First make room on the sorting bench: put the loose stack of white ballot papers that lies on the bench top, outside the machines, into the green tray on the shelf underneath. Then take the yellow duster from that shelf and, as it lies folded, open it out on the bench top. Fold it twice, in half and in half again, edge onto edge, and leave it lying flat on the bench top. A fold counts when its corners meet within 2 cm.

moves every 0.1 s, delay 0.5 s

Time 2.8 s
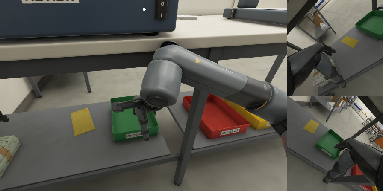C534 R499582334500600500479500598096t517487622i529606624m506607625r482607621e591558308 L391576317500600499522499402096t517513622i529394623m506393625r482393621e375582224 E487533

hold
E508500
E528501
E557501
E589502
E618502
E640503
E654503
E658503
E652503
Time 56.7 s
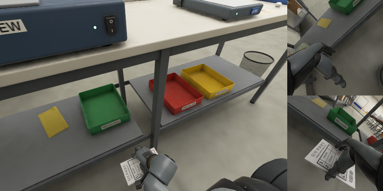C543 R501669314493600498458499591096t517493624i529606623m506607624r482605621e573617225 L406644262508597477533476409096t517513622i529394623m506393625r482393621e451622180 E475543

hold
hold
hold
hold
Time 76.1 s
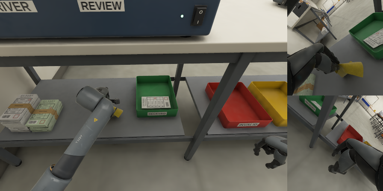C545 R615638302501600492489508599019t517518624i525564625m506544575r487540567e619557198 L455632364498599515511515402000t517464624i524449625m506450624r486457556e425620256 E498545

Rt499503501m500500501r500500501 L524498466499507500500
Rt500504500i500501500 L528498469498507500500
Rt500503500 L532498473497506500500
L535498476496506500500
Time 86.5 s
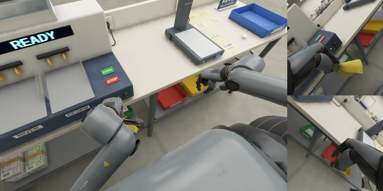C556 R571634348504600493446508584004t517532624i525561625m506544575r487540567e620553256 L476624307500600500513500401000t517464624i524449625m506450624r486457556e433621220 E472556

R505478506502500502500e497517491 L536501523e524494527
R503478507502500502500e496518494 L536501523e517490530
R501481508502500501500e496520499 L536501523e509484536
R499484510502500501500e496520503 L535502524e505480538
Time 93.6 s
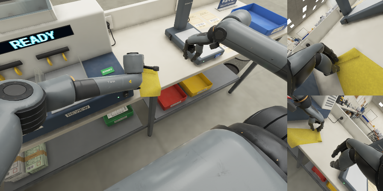C556 R555611378500600500433500574004t517532624i525561625m506544575r487540567e614565282 L494635381500599516500516401013t516468624i525438625m506439624r487460566e436563284 E472556

hold
L500500501498500500500t501506500i500495500m500495500
L500500503497500500500t501509500i501492500m500491500
L500500504497500500500t500510500
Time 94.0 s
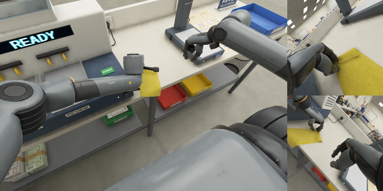C556 R555611378500600500433500574004t517532624i525561625m506544575r487540567e614565282 L494635381500598517500517402013t516468624i525438625m506439624r487460566e436563284 E472556

L500500504497500500500t500508500m500496500
L500500504497500500500
L499500504498500500500
L500500502
hold
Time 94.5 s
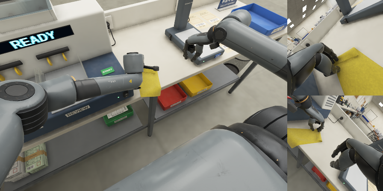C556 R555611378500600500433500574004t517532624i525561625m506544575r487540567e614565282 L494635381500599515500515401021t517472624i525434625m506434624r487460566e437563284 E472556

Lt500499500
hold
Lt500498500
hold
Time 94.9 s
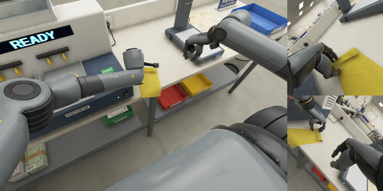C556 R555611378500600500433500574004t517532624i525561625m506544575r487540567e614565282 L494635383500599511500511401032t517479624i526430625m506430624r487460566e440563285 E472556

Lt500498500
L500501501499500500500
L500502501
L500502501499500500500t500499500
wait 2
L500502502499500500500t500502500i500497500m500497500
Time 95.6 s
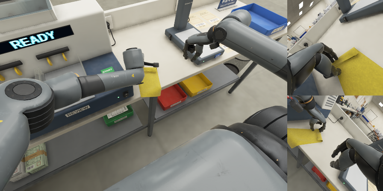C556 R555611378500600500433500574004t517532624i525561625m506544575r487540567e614565282 L494635383500599511500511401031t517477624i526430625m506430624r487460566e440563285 E472556

L500502503498500500500t499507500i501493500m500493500
L500502504t499508500m500494500
L500501504t500507500
Lt500506500
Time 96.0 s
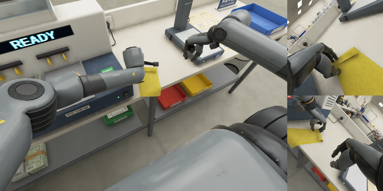C556 R555611378500600500433500574004t517532624i525561625m506544575r487540567e614566282 L494636383500600509500509400030t517477623i526430625m506430624r487460566e441563285 E472556

L500501501500500500500
hold
hold
hold
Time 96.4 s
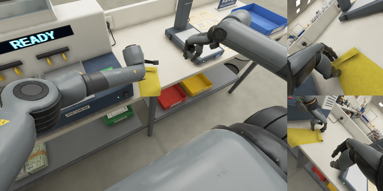C556 R555611378500600500433500574004t517532624i525561625m506544575r487540567e614565282 L494636385500600507500507400041t516482623i526424625m506424624r487460566e444563285 E472556

L500496500t501500500
L500490499
L500487500t500499500
L500488500t500498500e497490502
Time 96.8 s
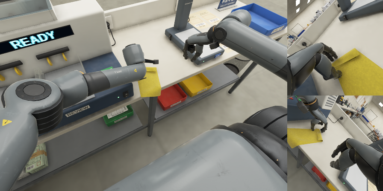C556 R555611378500600500433500574004t517532624i525561625m506544575r487540567e614565282 L494636385500600507500507400045t516485623i526423625m506424624r487460566e445563285 E472556

hold
L500497500
hold
hold
Lt500497500i500503500m500503500
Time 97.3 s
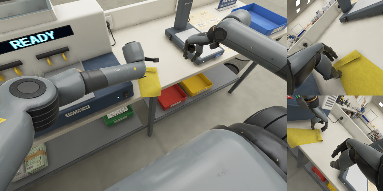C556 R555611378500600500433500574004t517532624i525561625m506544575r487540567e614565282 L494632385500600507500507400045t517485623i526423625m506424624r487460566e443561285 E472556

Lt500492500i499509500m500508500
L500500499501500500500t500488500i499512500m500512500
L500500497t500489500i499512500m500512500
L500501496502500500500t500491500i499506500m500505500
L500500495t500498500i500504500m500503500
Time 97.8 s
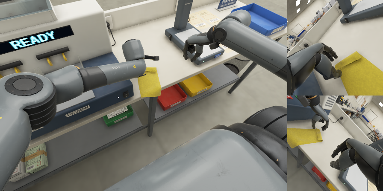C556 R555611378500600500433500574004t517532624i525561625m506544575r487540567e614566282 L494631385500600507500507400044t517484623i526423625m506424624r487460566e443560286 E472556

L499500496502500500500t500498500
L500500496i500502499m500502499
L500501495502500500500t501492498i500505498m500505498r500500498
L500500496503500500500t500499500i500501500m500501500r500500501
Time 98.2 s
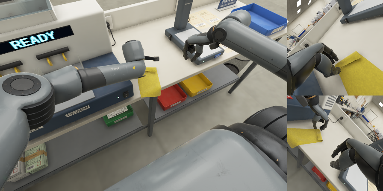C556 R555611378500600500433500574004t517532624i525561625m506544575r487540567e614566282 L494631384500600508500508400019t517472623i525436625m506436625r487460566e442559286 E472556

L500500497t500494499i500502500m500502500r500500499
Lt499503501i500497501m500498501r500500501
hold
hold
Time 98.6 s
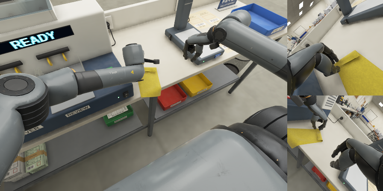C556 R555611378500600500433500574004t517532624i525561625m506544575r487540567e614566282 L494631383500599511500511401013t517469623i525439624m506438624r487460566e439560285 E472556

L500505500501500500500
L500511499502500500500
L500513499
L500511500
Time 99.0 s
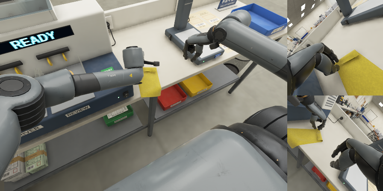C556 R555611378500600500433500574004t517532624i525561625m506544575r487540567e614566282 L494631382500599513500513401009t517466623i525440624m506440624r487460566e437560285 E472556

L500506500
hold
hold
hold
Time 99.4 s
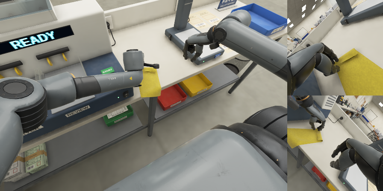C556 R555611378500600500433500574004t517532624i525561625m506544575r487540567e614566282 L494634382500599515500515401013t517468623i525439625m506439624r487460566e437562285 E472556

L499502501498500500500
L499502501497500500500t501501501
L500502501498500500500
L500502500499500500500
hold
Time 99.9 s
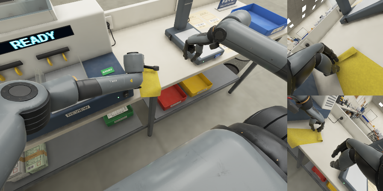C556 R555611378500600500433500574004t517532624i525561625m506544575r487540567e614566282 L494636382500599515500515401012t516467623i525439625m506439624r487460566e438564284 E472556

hold
L500502502498500500500t500504500i500498500m500498500
L500502504497500500500t500511500i501492500m500492500
L500502504498500500500t500513499i501492500m500491500
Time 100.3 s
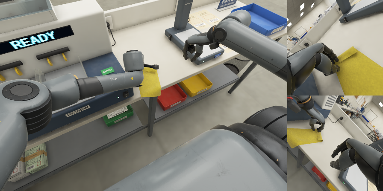C556 R555611378500600500433500574004t517532624i525561625m506544575r487540567e614566282 L494636382500599512499512401012t517468624i525439625m506439624r487460566e439563285 E472556

L500502504498500500500t500512500m500492501
L500502504t500510500m500497500
L500501503499500500500i500498500
L500501502i500499500
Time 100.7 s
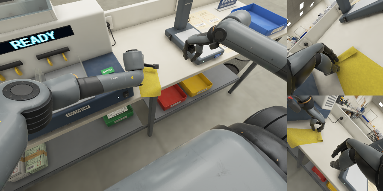C556 R555611378500600500433500574004t517532624i525561625m506544575r487540567e614566282 L494636382500599511499511401013t517468624i525438625m506438624r487460566e440563285 E472556

Lt500502501i500501500
Lt500490499i500505499m500504499r500500499
Lt501482497i499508498m500507498r500500497
Lt501479496i499509498m500508498
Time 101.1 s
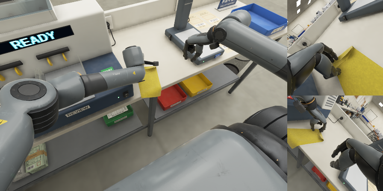C556 R555611378500600500433500574004t517532624i525561625m506544575r487540567e614566282 L494636384500600508499508400031t517478623i526431625m506429625r487460566e443563285 E472556

Lt501487497r500500497
Lt500498500i500502500m500502500r500500497
Lt499504502i500500501
Lt499506502i500499501m500500501r500500497
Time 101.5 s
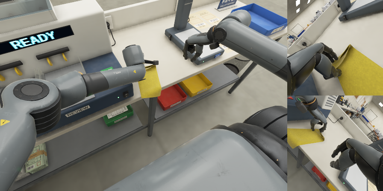C556 R555611378500600500433500574004t517532624i525561625m506544575r487540567e614566282 L494636384500600507499507400032t517479623i525431624m506430624r487460566e444563285 E472556

Lt499505502m500500501
Lt500504501m500500501r500499498
Lt500503501i500500501r500499500
Lt500503501r500500502
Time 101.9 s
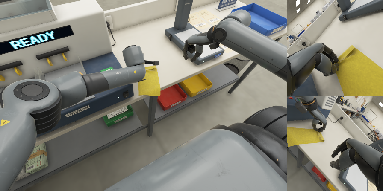C556 R555611378500600500433500574004t517532624i525561625m506544575r487540567e614566282 L494636384500600507499507400006t518461620i525440623m506438622r487459562e444563285 E472556

hold
L500500501501500500500t500505501i500496500m500496501r500500503
L500500503503500500500t500511501i501488500m500489501r500500504
L500501504t500516501i502483501m500484501r500501505
L500501503500500500500t500515500i501485500m500487500
L500501503t500514500m500492500
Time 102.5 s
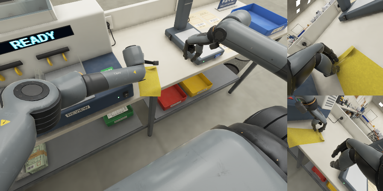C556 R555611378500600500433500574004t517532624i525561625m506544575r487540567e614566282 L494636384500600507499507400013t517468623i525439624m506438624r487459560e444563285 E472556

L500502504499500500500t500511500
L500502504499500500500t500508500
L500502504499500500500t500506500
Lt500504500
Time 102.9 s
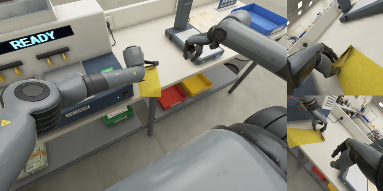C556 R555611378500600500433500574004t517532624i525561625m506544575r487540567e614566282 L494636386500600510499510400031t517476623i526428625m506428625r487459565e444564285 E472556

Lt500502500
Lt500501500
Lt500499500
hold
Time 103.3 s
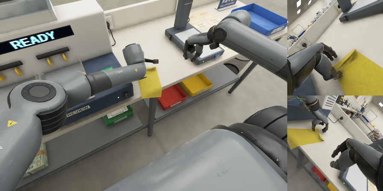C556 R555611378500600500433500574004t517532624i525561625m506544575r487540567e614566282 L494636387500600508499508400052t517488623i527420625m506420625r487460566e447564285 E472556

Lt500498500
Lt500497501
L499501500i500502500m500502500
L499495501t500492500i499507500m500505500
L499488501t500488500i499510500m500505500e494489503
L499482499499500500500t500489500i500505500m500505500
L497480497498501500500t500496500i500504500m500505500
L495480495496502500500t500501500i500500501m500502500
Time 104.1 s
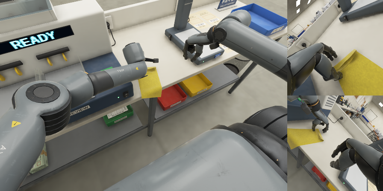C556 R555611378500600500433500574004t517532624i525561625m506544575r487540567e614566282 L494636388500600507499507400053t517490623i527420625m506420625r487460566e449564285 E472556

L493481495494503501500t500496499i500504500m500502499
L496487496t500499500i500501500m500501500
L499494498498501500500t500495499i500503499m500503499
Lt500500501i500499500m500502500
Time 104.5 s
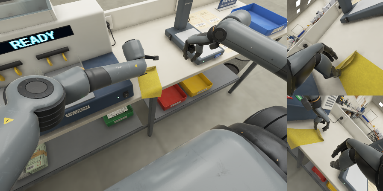C556 R555611378500600500433500574004t517532624i525561625m506544575r487540567e614566282 L494631387500600507499507400036t517479624i526428625m506425625r487460567e446560285 E472556

Lt500501500i500499500
Lt500501500m500500501
hold
hold
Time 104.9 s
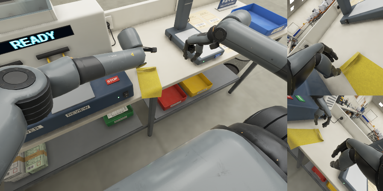C556 R555611378500600500433500574004t517532624i525561625m506544575r487540567e614566282 L492624385500600501496501400030t517476623i526431625m506428624r487460567e442555286 E472556

L501503499502498500500t500499500i500502500m500502500
L501506497503497500500t500495500i500505500m500505500
L501507496503497500500m500505500
L502507497503496500500t500496500i500505500m500505500
L502507497504496500500t500497500i500505500m500504500
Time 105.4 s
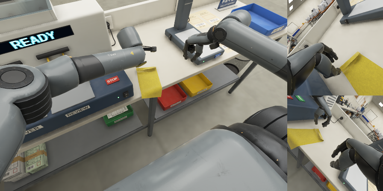C556 R555611378500600500433500574004t517532624i525561625m506544575r487540567e614566282 L492624385500600500496500400030t517476623i526430625m506430625r487460567e442555286 E472556

L502508496504497500500t500497500e498502500
L501508497503496500500t500496499i500502499m500503499
L502506497503496500500t500499500i500501500m500501500
L502507497503497500500t500497499i500502499m500502499
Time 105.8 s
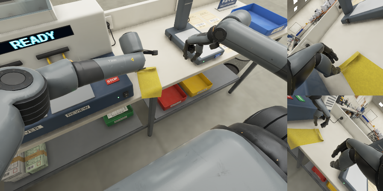C556 R555611378500600500433500574004t517532624i525561625m506544575r487540567e614566282 L493626384500600504500504400021t517472623i525434625m506435625r487460567e441556286 E472556

L502506497504497500500t501491498i500505499m500505498r500500498
L501504498t500500501i500499500m500499500r500499500
Lt500498500i500501500m500501500
L500500500t499505501i500497501m500497501r500500501
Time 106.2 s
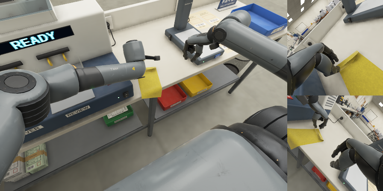C556 R555612378500600500433500574004t517532624i525561625m506544575r487540567e614566282 L493629383499600509506509401013t517468623i525439624m506439624r487460567e440558286 E472556

hold
L500501500t500503501
L500506500
L500511499499500500500
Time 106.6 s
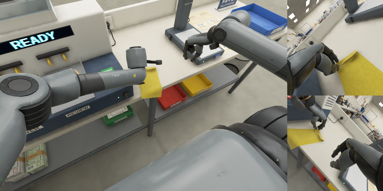C556 R555612378500600500433500574004t517532624i525561625m506544575r487540567e614566282 L494631383499599514509514401008t517465623i525441624m506440624r487460566e440560285 E472556

L500511500
L499509500
L500505500
L500502500
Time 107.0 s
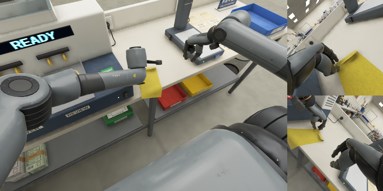C556 R555612378500600500433500574004t517532624i525561625m506544575r487540567e614566282 L494632383499599514509514401013t517468624i525439625m506439624r487460566e440560285 E472556

hold
hold
hold
L500498500
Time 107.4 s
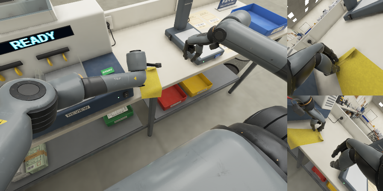C556 R555612378500600500433500574004t517532624i525561625m506544575r487540567e614566282 L494636383499599513509513401013t517468624i525439625m506439624r487460566e442563285 E472556

L500495500t500501500
L500495498
L500498495
L500503496499500500500
L500507499
L500505500
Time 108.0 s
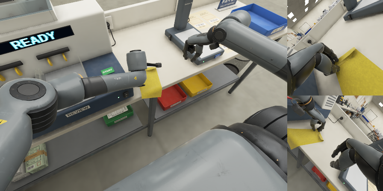C556 R555612378500600500433500574004t517532624i525561625m506544575r487540567e614566282 L494635383499599513509513401013t517468624i525439625m506439624r487460566e442563285 E472556

hold
hold
hold
hold
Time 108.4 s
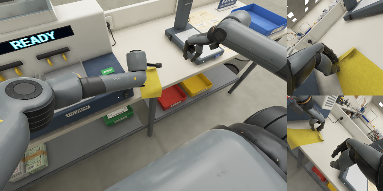C556 R555611378500600500433500574004t517532624i525561625m506544575r487540567e614566282 L494636381499599512509512401013t517469624i525439625m506439624r487460566e441562285 E472556

L500502502499500500500t500504500i500497500m500497500
L499502504498500499500t500511500i501491500m500491500
L499502504497500499500t501518500i501486500m500486500
L500502504497500500500t501520499i501487500m500487500
L500502503t500518499
L500502503498500500500t500514499
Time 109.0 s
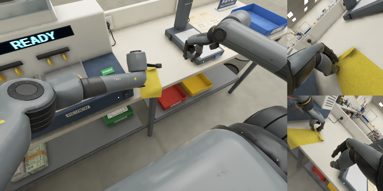C556 R555611378500600500433500574004t517532624i525561625m506544575r487540567e614566282 L494636381499599511509511401013t517468623i525439625m506439624r487460566e441563285 E472556

L499502503t500508500
L499501504498500500500t500504501
L500501504t500500501
L500501503499500500500t500497501
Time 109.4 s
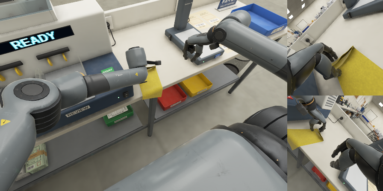C556 R555611378500600500433500574004t517532624i525561625m506544575r487540567e614566282 L494636383500600507510507401043t517484623i526424625m506424624r487460566e444563285 E472556

L499501503499500500500t500495501
L499501504499500500500t500493501
Lt500493501
Lt500493500
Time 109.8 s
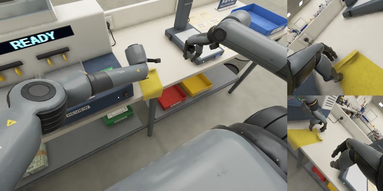C556 R555611378500600500433500574004t517532624i525561625m506544575r487540567e614566282 L494636384500600504510504401055t517494623i526423625m506422624r487460566e447563285 E472556

Lt500494500
L500502500t500494500
hold
hold
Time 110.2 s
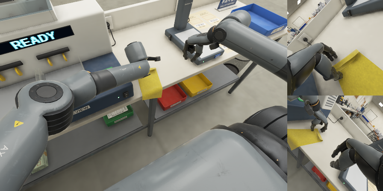C556 R555611378500600500433500574004t517532624i525561625m506544575r487540567e614566282 L494636386500600502509502400050t517490624i526423625m506422624r487460566e450564285 E472556

hold
hold
L500492501
L502482501t501499499e493486504
L508481503505504500500t500501499e492486504
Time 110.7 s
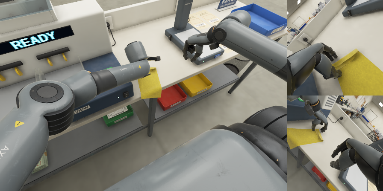C556 R555611378500600500433500574004t517532624i525561625m506544575r487540567e614566282 L494636386500600502510502400044t516483624i526423625m506422624r487460566e451564285 E472556

L515486504509508500500t500502500
L519490505511511500500t500502500
L519493505511511500500
L515500503508508500500
L510506502504505499500
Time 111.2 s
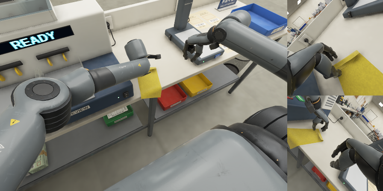C556 R555611378500600500433500574004t517532624i525561625m506544575r487540567e614566282 L494633386500600502510502400042t517482624i526423625m506422624r487460566e449561285 E472556

L504509501502502499500
L501510500501501500500
L500507500
hold
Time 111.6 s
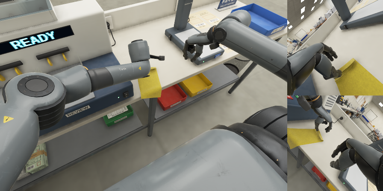C556 R555611378500600500433500574004t517532624i525561625m506544575r487540567e614566282 L501628388501599517495517402044t517483623i526422625m506422624r487460566e447560286 E472556

hold
L500500499
hold
hold
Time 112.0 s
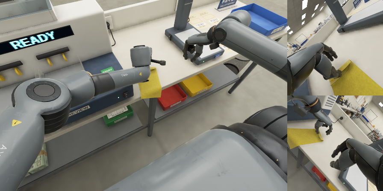C556 R555611378500600500433500574004t517532624i525561625m506544575r487540567e614566282 L504631389502598521491521403045t517484623i526422625m506422624r487460566e449563285 E472556

L499503499
L500506498
L500507499
L500505500
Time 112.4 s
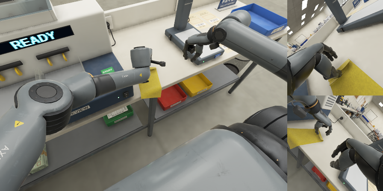C556 R555611378500600500433500574004t517532624i525561625m506544575r487540567e614566282 L504632389502598521491521403045t517484623i526422625m506422624r487460566e449564285 E472556

hold
hold
L500500499
hold
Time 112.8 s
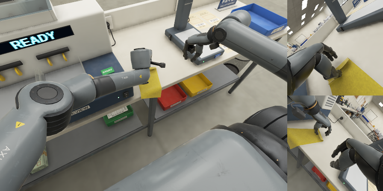C556 R555611378500600500433500574004t517532624i525561625m506544575r487540567e614566282 L504633389502598521491521403045t517484623i526422625m506422624r487460566e449565284 E472556

L500500500
hold
hold
L500500502
L500500504
